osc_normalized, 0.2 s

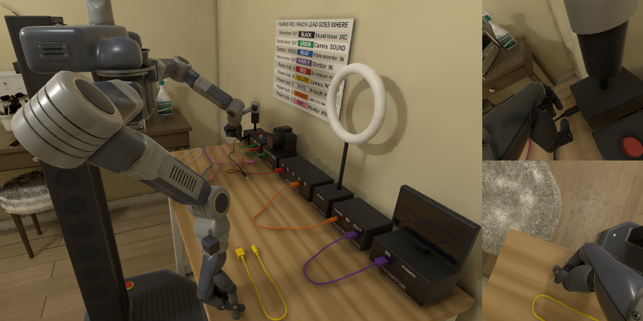R 252 -495 26, 61 -35 -71, -77 -3 -64, 0, tips 30 55 118, 19 39 120, 6 45 63, -10 43 56, -22 42 51. L 527 426 29, 23 2 -97, 10 -100 1, 9, tips 18 -29 107, 18 -64 108, 6 -43 74, -10 -40 66, -21 -39 58. Base. Camera 131 -900 567, 27 87 -43, 96 -29 0

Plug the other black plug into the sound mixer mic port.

[0.000, 0.000, 0.000, 0.000, 0.000, 0.000, 1.00, 0.000, 0.000, 0.000, 0.000, 0.000, 0.000, 0.000, 0.000, 0.000, 0.000, 0.000, 0.000, 0.000, 0.000, 0.000, -0.027, -0.005, 0.099, 0.000, 0.000, 0.000, 0.81, 0.000, 0.000, 0.000, 0.000, 0.000, 0.000, 0.000, 0.000, 0.000, 0.000, 0.000, 0.000, 0.000, 0.000, 0.000, 0.000, 0.000, 0.000]
